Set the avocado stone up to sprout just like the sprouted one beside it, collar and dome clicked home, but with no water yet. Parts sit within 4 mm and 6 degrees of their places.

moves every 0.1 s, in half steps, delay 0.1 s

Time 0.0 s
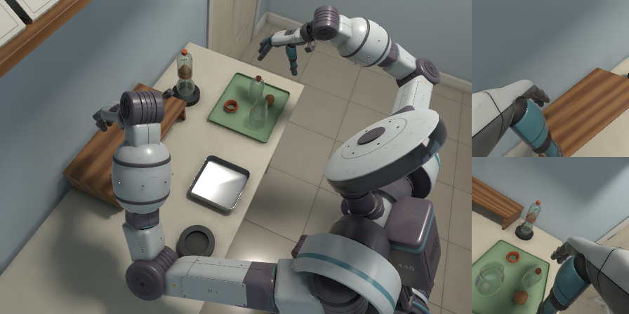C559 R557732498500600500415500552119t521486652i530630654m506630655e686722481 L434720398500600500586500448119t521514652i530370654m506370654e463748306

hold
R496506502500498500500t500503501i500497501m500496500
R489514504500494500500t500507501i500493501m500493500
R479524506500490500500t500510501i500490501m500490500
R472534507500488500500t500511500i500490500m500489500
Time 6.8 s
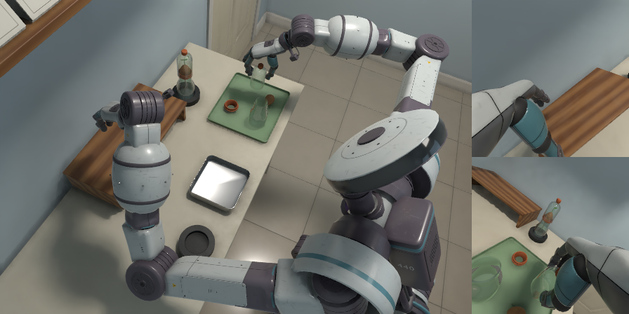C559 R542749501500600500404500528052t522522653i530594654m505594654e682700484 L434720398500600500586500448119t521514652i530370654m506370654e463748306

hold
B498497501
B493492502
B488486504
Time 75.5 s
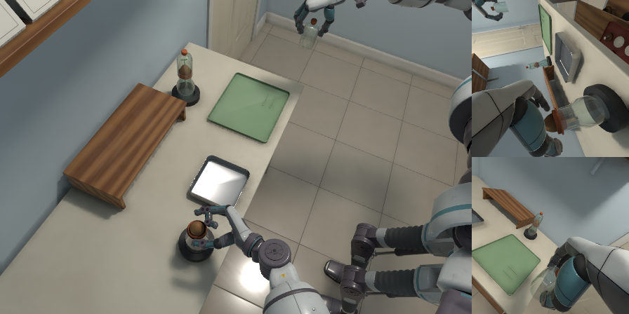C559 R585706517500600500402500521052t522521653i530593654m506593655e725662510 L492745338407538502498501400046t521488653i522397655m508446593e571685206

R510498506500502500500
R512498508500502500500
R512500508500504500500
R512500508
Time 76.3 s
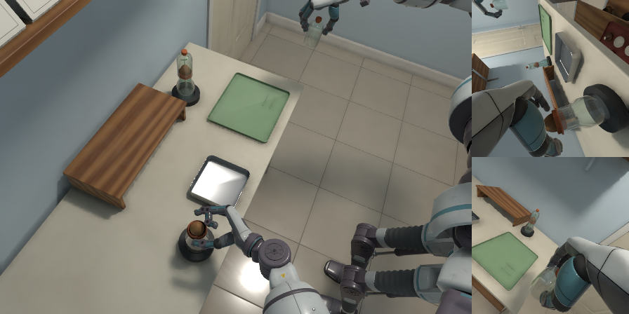C559 R590706521500600500403500525052t522521653i530593654m506593655e730662509 L492745338407538502498501400046t521488653i522397655m508446593e571685206

R513502509500504500500
R516502509500504500500
R516502509500504500500
R515504508500504500500e512504495
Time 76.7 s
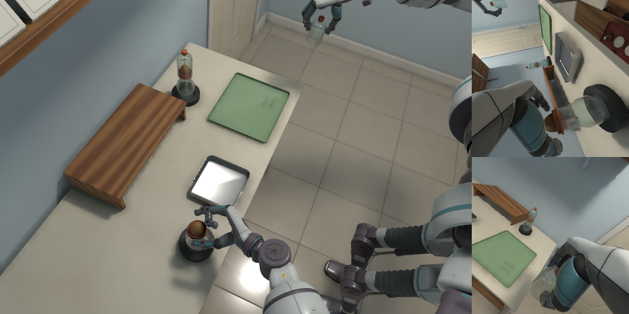C559 R593707523500600500404500528052t522521653i530593654m506593655e733662508 L492745338407538502498501400046t521488653i522397655m508446593e571685206

R513506506500504500500e511504494
R513506506500504500500e511504494
R513504506500504500500e510518495 Le501500501
R514506505501504499500e510524495 Le501502501
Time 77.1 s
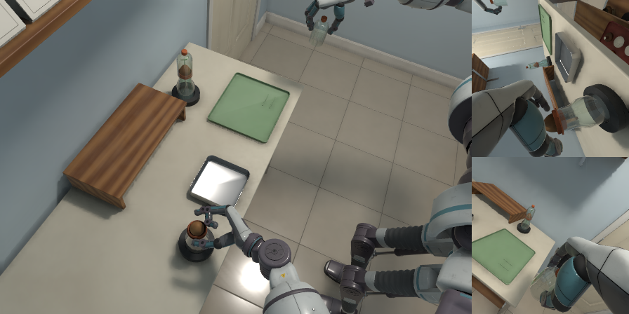C559 R596708524499600500405500530052t522521653i530593654m506593655e735663507 L492745338407538502498501400046t521488653i522397655m508446593e571685206

R514506505500504500500e511526494 Le499494501
R517514505500504500500e509530492
R517524502499504499500e511534494
R517524502499506499500e512536492
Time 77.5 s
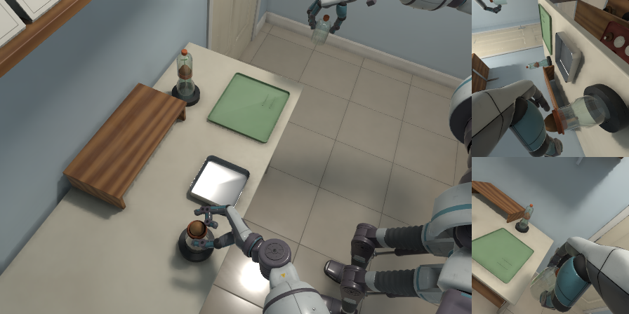C559 R598708525499600500405499532052t522521653i530593654m506593655e737666506 L492745338407538502498501400046t521488653i522397655m508446593e571685206

R513518501e512536492
R508514497500504500500e507528495
R505516497e507526495
R504516496500502500500e500524497
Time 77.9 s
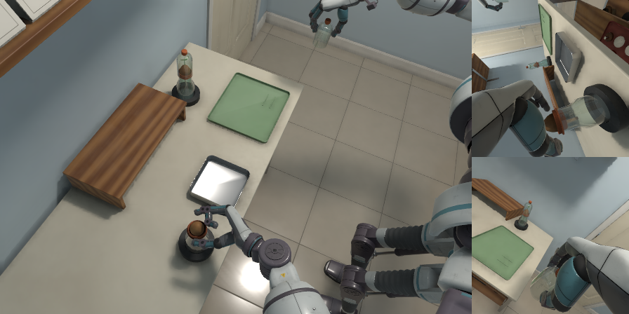C559 R601712525500600500406500535052t522521653i530593654m506593655e739672505 L492745338407538502498501400046t521488653i522397655m508446593e571685206

R500510494e503522497
R499516492e496524499
R498510490e493524499
R496514489500502500500e496522499
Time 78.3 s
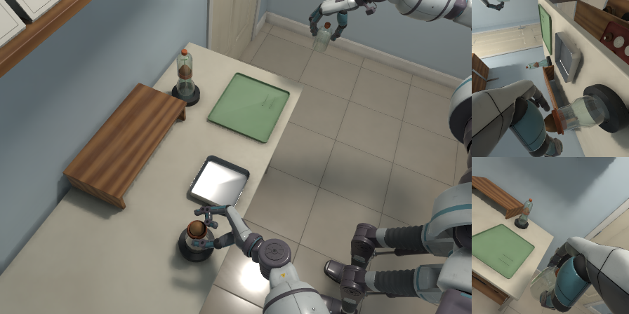C559 R601715523500600500407500535052t522521653i530593654m506593655e738677504 L492745338407538502498501400046t521488653i522397655m508446593e571685206

R492514488e493524499
R489514485500500500500e492524501
R488512484e487522502
R486514480500498500500e487520502
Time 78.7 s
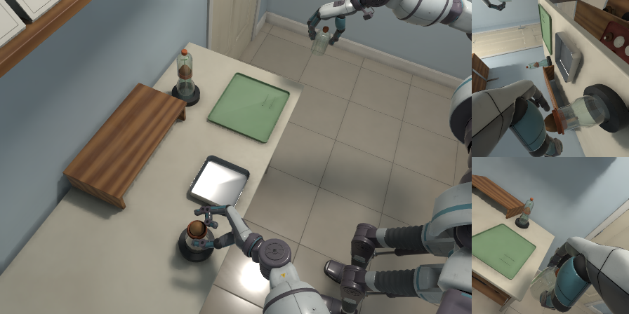C559 R599717521500600500407500536052t522521653i530593654m506593655e736682504 L492745338407538502498501400046t521488653i522397655m508446593e571685207

R483512480500498500500e486518504
R482510478500496500500e482510505
R482510478e482512505
R479508479e482512505
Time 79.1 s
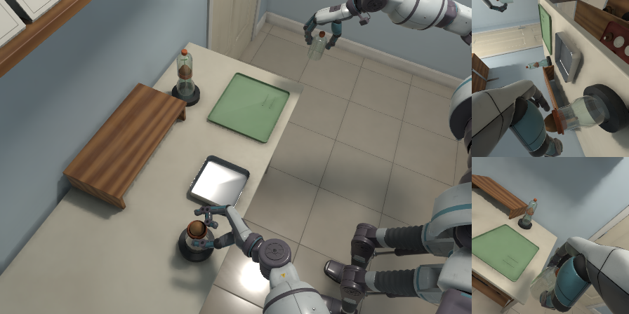C559 R595720516500600500406500534052t522521653i530593654m506593655e733684506 L492745338407538502498501400046t521488653i522397655m508446593e571685206

R479508479499496501500e482510505
R479506479e482510505
R482504478500496500500e480518504
R480502477500496500500e478520504
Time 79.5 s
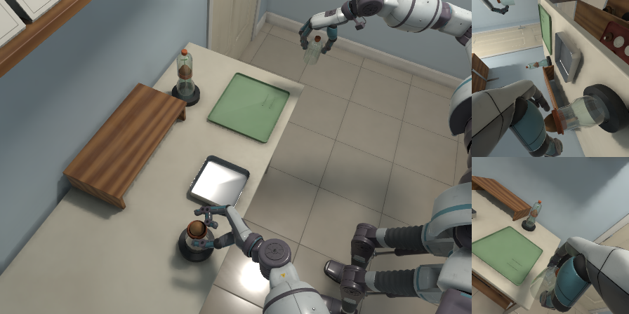C559 R591722511500600500405500532052t522521653i530593654m506593655e729687507 L492745338407538502498501400046t521488653i522397655m508446593e571685206

R477504477500496500500
R477504477500496500500
R476502476500494500500e472518505
R474500475500494500500e472516505
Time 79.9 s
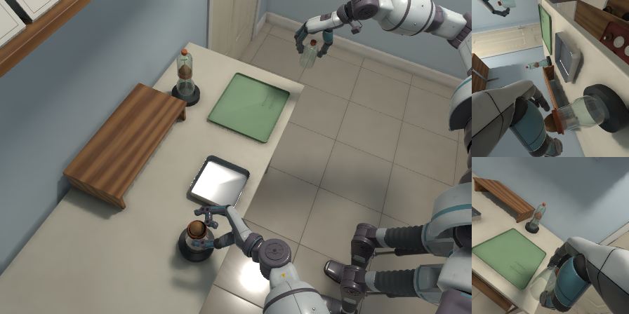C559 R586722507500600500404500529052t522521653i530593654m506593655e723691508 L492745338407538502498501400046t521488653i522397655m508446593e571685206

R474500472499494501500e469516505
R473500471499494501500e469516505
R473498471500494500500t500530493i499481496e468512506
R471494472501494501500e468508506
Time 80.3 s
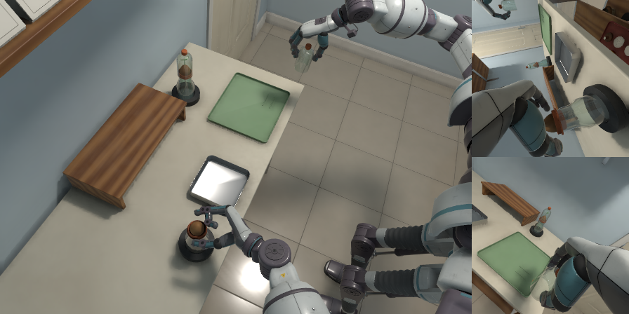C559 R581722501500600499403500525052t522521653i530593654m506593655e716694509 L492745338407538502498501400046t521488653i522397655m508446593e571685206

R474498472500494500500e471504506
R474496472499494501500e469504505
R474494472499494501500e469502505
R476496470500494500500e471500506
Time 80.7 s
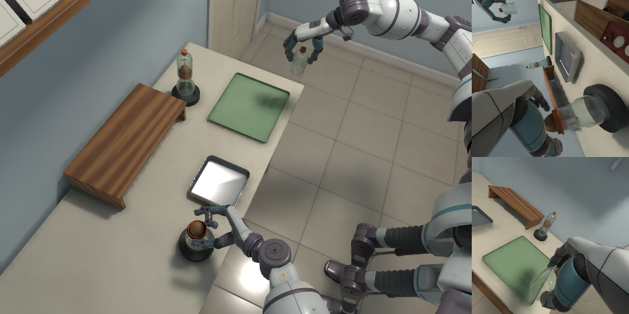C559 R575722495500600500402500521052t520521653i530593654m506593655e710696510 L492745338407538502498501400046t521488653i522397655m508446593e571685206

R477492472500494500500e471496506
R477492472500494500500e471496506
R477492474499494501500e472496505
R479492476499494501500t503530493m501488497e472494505
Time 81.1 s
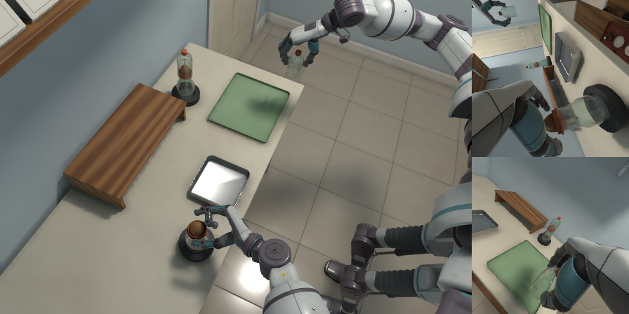C559 R570720489500600500401500516052t520521653i530593654m506593655e703695511 L492745338407538502498501400046t521488653i522397655m508446593e571685207

R480492477500494500500e476492506
R483494477500494500500e475492504
R482492478500494500500e479490506
R483492480e479490506
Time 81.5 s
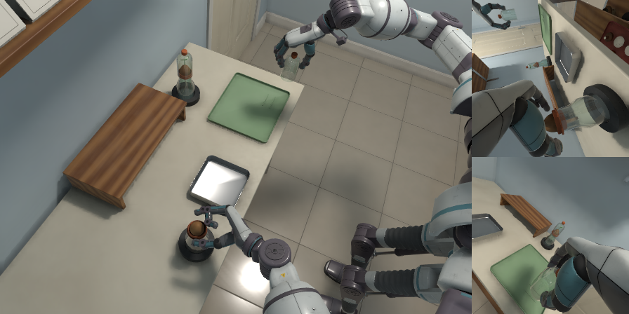C559 R566719484500600500401500511052t521521653i530593654m506593655e698693512 L492745338407538502498501400046t521488653i522397655m508446593e571685207

R485490481499496501500e480490504
R487494481499496501500e485492502
R488494484500496500500e483490504
R488492484500496500500e483490504
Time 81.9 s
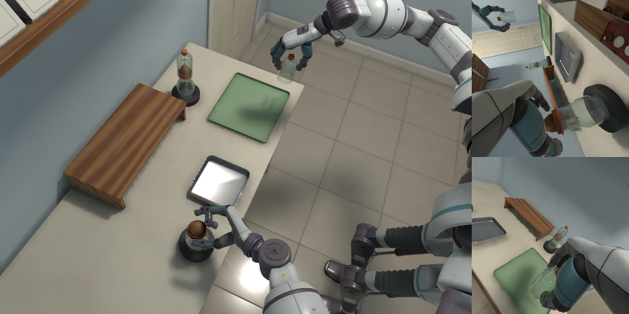C559 R563717480500600499400500509052t521521653i530593654m506593655e694691513 L492745338407537502498501400046t521488653i522397655m508446593e571685206

R489494485500496500500e485492502
R489492488e487490502
R491494489500496500500e490492502
R494496489e490492502
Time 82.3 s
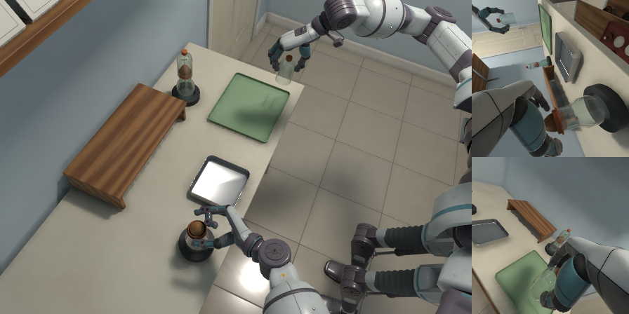C559 R560716477500600500400500507052t521521653i530593654m506593655e691689514 L492745338407538502498501400046t521488653i522397655m508446593e571684207

R494496489e490494502
R494496492499498501500e493494502
R494496495e494494500
R497498497500498500500t504530493e494496500
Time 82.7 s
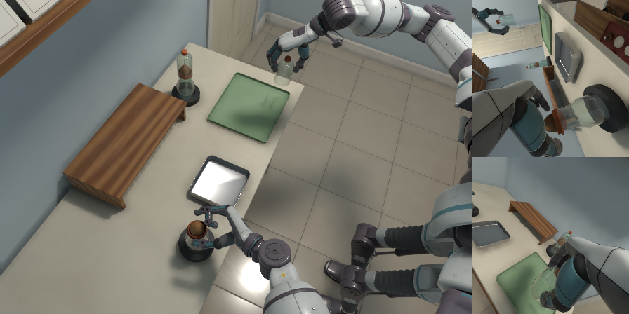C559 R559715475500600499400500505052t521521653i530593654m506593655e690688514 L492745338407538502498501400046t521488653i522397655m508446593e571685206

R498496496e494496500
Re497498500
R499498499
hold
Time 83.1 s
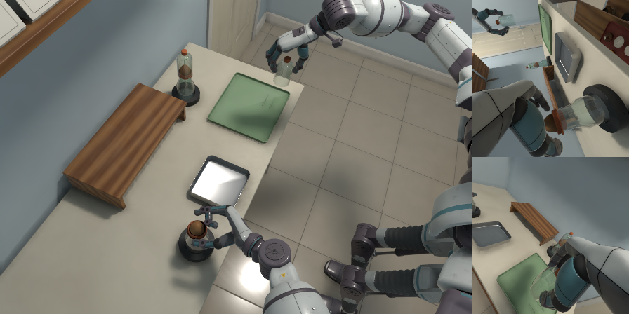C559 R559715475500600500400500504052t522521653i530593654m506593655e689688514 L492745338407538502498501400046t521488653i522397655m508446593e571684206

hold
hold
R495500488 L503488500
R489500477500498500500 L506474500
R481500464500496500500 L506460500
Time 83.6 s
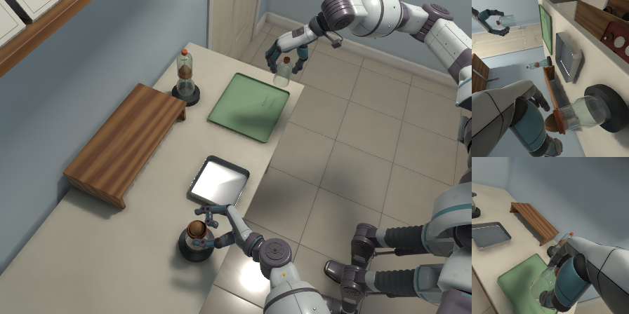C559 R558715472500600499400500504052t522521653i530593654m506593655e687689514 L492742338407537502498501400046t521488653i522397655m508446593e572683206

R476500455500496500500 L504450496
R469502441500494500500 L498442485
R463502430500494500500 L487444467
R460500425500494500500e426518488 L471462448
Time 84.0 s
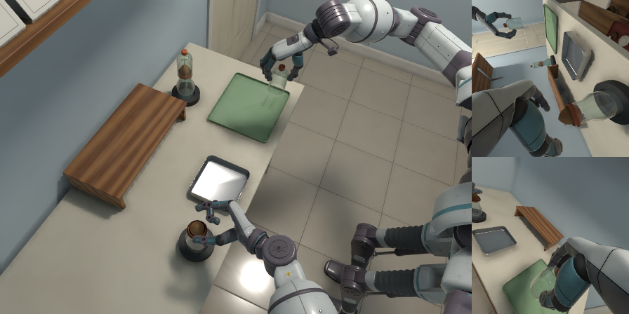C559 R551715461500600499400500500052t522521653i530593654m506593655e676693512 L492731335407538502498501400046t521488653i522397655m508446593e575676203

R461500423500494500500 L460484433
R461500423501492501500t501530493 L456498426
R461502423500492500500 L454502425
R460500425500494500500 L453504426
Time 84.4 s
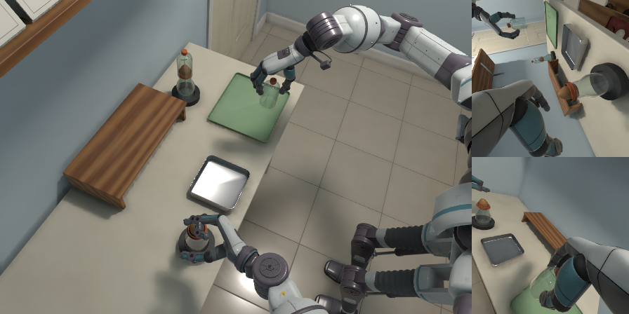C559 R543716445500600500400500495052t522521653i530593654m506593655e660697508 L483729320407538502498501400046t521488653i521397655m508446593e582667197

R461500426500494500500 L452506428
R463502424500492500500 L452512428
R463502424500492500500e429508472 L450514429
R461502426501494501500e429504469 L455514439
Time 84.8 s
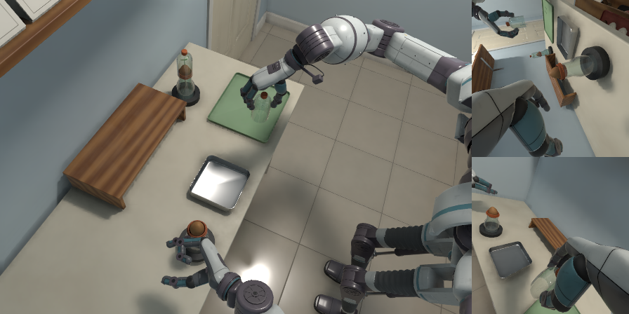C559 R535716429500600499401500490052t522521653i530593654m506593655e644700502 L473731305407538503498501400046t521488653i521397655m508446593e586662195

R461500426501494501500 L461510450
R461500426499494501500 L471506464
R463500424499494501500 L480506474
R463502424500492500500 L491504486
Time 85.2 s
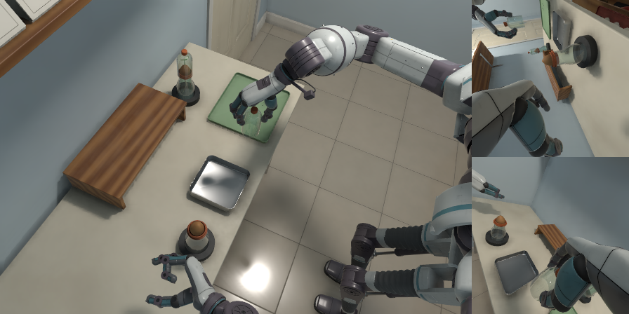C559 R526716411500600500401500485052t522521653i530593654m506593655e629702494 L466733296407538503498501400046t521488653i521397655m508446593e586662195

R461500423500492500500 L497500495
R461502423499494501500e436498454
R463500424499494501500
R463500427500494503500
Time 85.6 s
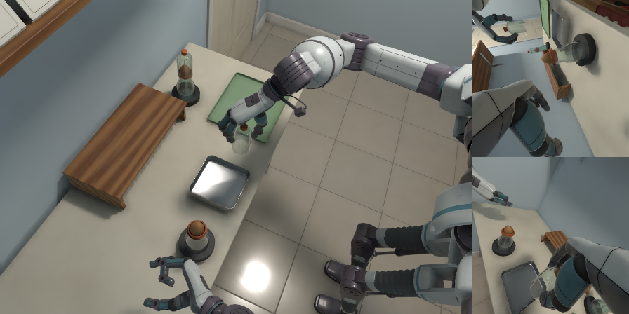C559 R519716397500600499402500481052t522521653i530593654m506593655e615702484 L466733296407538502498501400046t521488653i521397655m508446593e587662195

R463502424501492501500
R463502424500492500500
R461500423499494501500
R461502426499494501500e449494446
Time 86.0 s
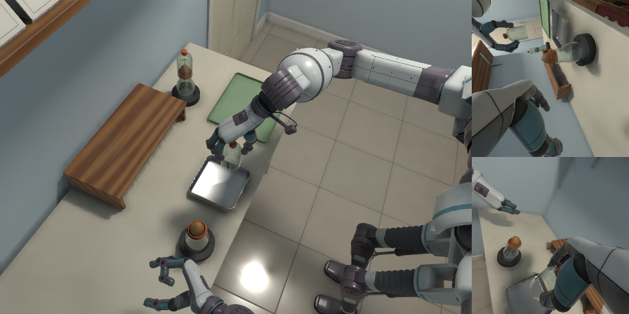C559 R510717379500600500403500475052t522521653i530593654m506593655e603702473 L466733296407538502498501400046t521488653i521397655m508446593e587662195

R461500426499494501500e451490446
R463500427499494501500
R463502427500494503500
R468502437501494501500
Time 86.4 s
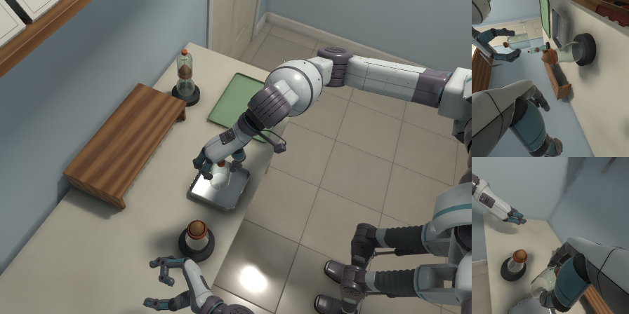C559 R503717366500600500404500471052t522521653i530593654m506593655e593701460 L466733296407538502498501400046t521488653i521397655m508446593e587662195

R473500446500494500500
R479500460499496501500
R487500472
R493500486
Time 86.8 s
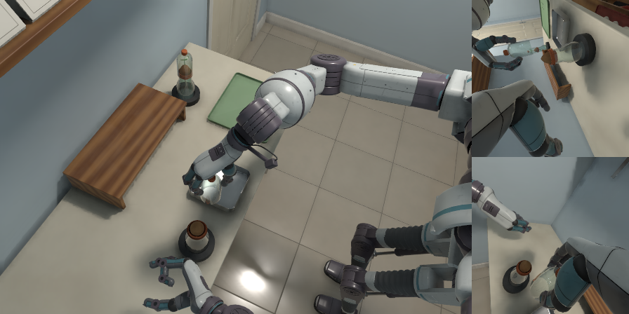C559 R498718356500600500405500468052t522521653i530593654m506593655e588700453 L466733296407538502498501400046t521488653i521397655m508446593e587662195

hold
hold
hold
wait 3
Re500500500 Le504508498
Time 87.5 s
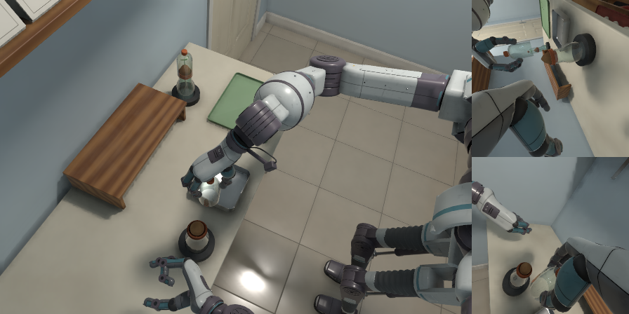C559 R498718356500600499405500468052t522521653i530593654m506593655e588700452 L466733296407538502498501400046t521488653i521397655m508446593e587662195

hold
hold
hold
hold
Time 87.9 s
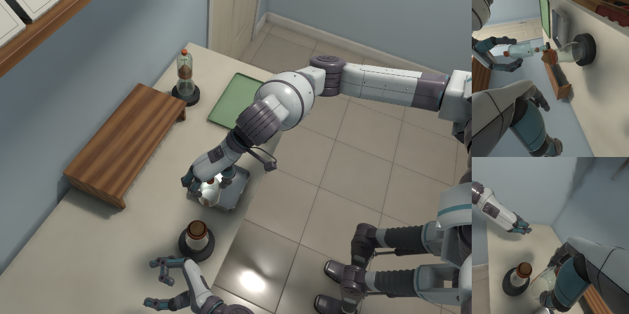C559 R498718356500600499405500468052t522521653i530593654m506593655e588700452 L466733296407538502498501400046t521488653i521397655m508446593e587663194

Re500500500 L500500500e504508498
Le504510498
hold
hold
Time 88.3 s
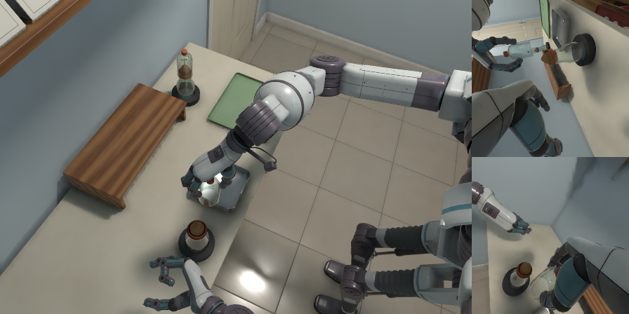C559 R498718356500600499405500468052t522521653i530593654m506593655e587701452 L466733296407537502498501400046t521488653i521397655m508446593e587664194

hold
hold
Re500498500 Le503508500
hold
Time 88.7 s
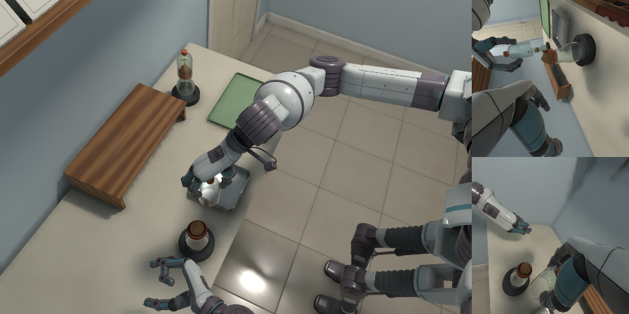C559 R498718356500600499405500468052t522521653i530593654m506593655e587700452 L466733296407538502498501400046t521488653i521397655m508446593e588665194

hold
hold
Re501500501 Le503508500
hold
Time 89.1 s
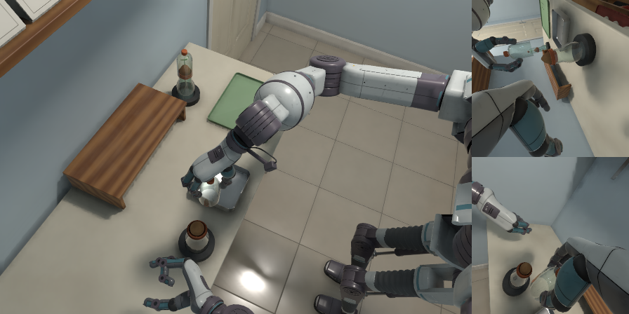C559 R498718356500600500405500468052t522521653i530593654m506593655e588700452 L466733296407538502498501400046t521488653i521397655m508446593e588666194

hold
hold
Le506506500
hold
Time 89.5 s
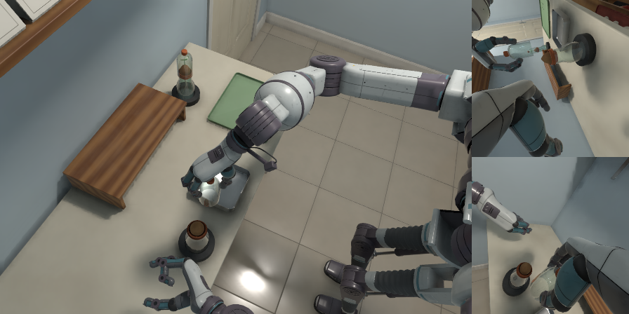C559 R498718356500600499405500468052t522521653i530593654m506593655e587700452 L466733296407538502498501400046t521488653i521397655m508446593e588667194

hold
Re501498499 Le503508500
Re501492501
hold
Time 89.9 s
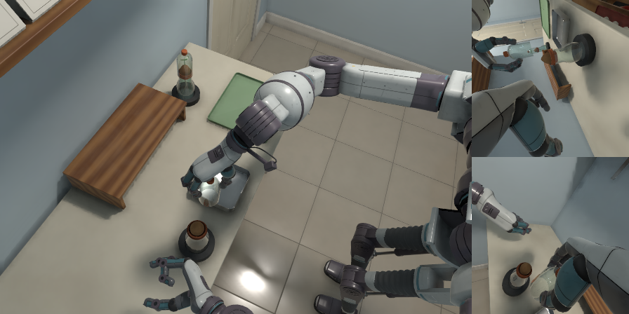C559 R498717356500600499405500468052t522521653i530593654m506593655e587700452 L466733296407537502498501400046t521488653i521397655m508446593e589668193

Le503510503
Lt500498500i500502500
R500498500 L502498504499504499500t500494500i500505500
L507500507499508499500t500495500
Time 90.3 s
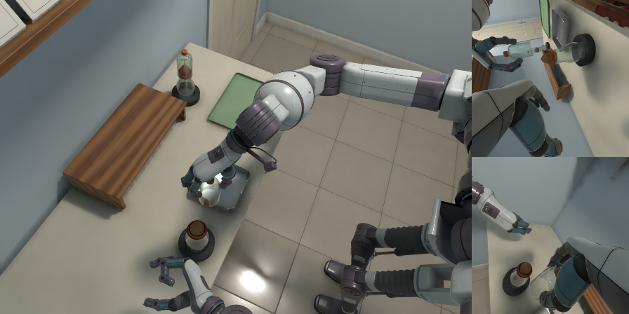C559 R498718356500600500405500468052t522521653i530593654m506593655e587700453 L466733296407538502498501400045t521487653i521398655m508446593e589669193

Rt500530493 L512500511497512497500t500499500i500501500
L512500513498516496500t500499500i500501500
L517504517497522495500t500495500i500506500m500500499
L518500519497526495500t500499500i500501500m500500501
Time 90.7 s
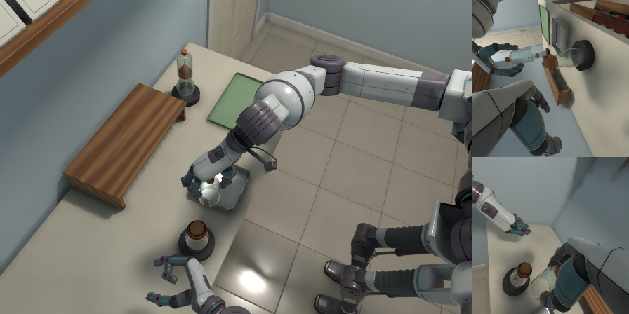C559 R498717356500600499405500468052t521521653i530593654m506593655e587700453 L468733299409540511488500401040t522484653i521401655m508446593e590669193

L521502521495526493500
L521500521495526493500t500501500m500500501
L520500523495528493500
L520500523495528493500
